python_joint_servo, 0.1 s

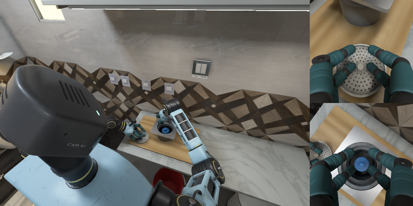R joints 48 12 -49 92 -140 86 -79, 550 16 1009, 35 31 -88, 67 -74 0, 22, tips 19 -19 131, 19 19 131, -19 19 131, -19 -19 131. L joints 17 58 -46 112 69 -35 66, 459 136 901, 40 -62 -68, -84 -54 0, 19, tips 18 18 131, 19 -17 131, -19 -18 131, -19 18 131. Torso joints 780. Base. Camera 8 -220 1660, 66 36 -66, 44 -89 -5
right.servo_j([0.840, 0.213, -0.849, 1.597, -2.447, 1.504, -1.382])
right.gripper.move(0.022)
right.move_thumb(0.019, -0.019, 0.131)
right.move_index(0.019, 0.019, 0.131)
right.move_middle(-0.019, 0.019, 0.131)
right.move_ring(-0.019, -0.019, 0.131)
left.servo_j([0.288, 1.012, -0.797, 1.961, 1.205, -0.619, 1.147])
left.gripper.move(0.019)
left.move_thumb(0.018, 0.018, 0.131)
left.move_index(0.019, -0.017, 0.131)
left.move_middle(-0.019, -0.018, 0.131)
left.move_ring(-0.019, 0.018, 0.131)
torso.move(0.780)
base.move(0.000, 0.000, 0.000)

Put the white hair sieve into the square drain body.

right.servo_j([0.848, 0.210, -0.848, 1.597, -2.442, 1.512, -1.380])
right.move_ring(-0.019, -0.019, 0.132)
left.servo_j([0.287, 1.009, -0.798, 1.957, 1.203, -0.618, 1.146])
left.move_thumb(0.019, 0.018, 0.131)
left.move_index(0.019, -0.017, 0.130)
left.move_middle(-0.019, -0.018, 0.132)
left.move_ring(-0.019, 0.017, 0.131)
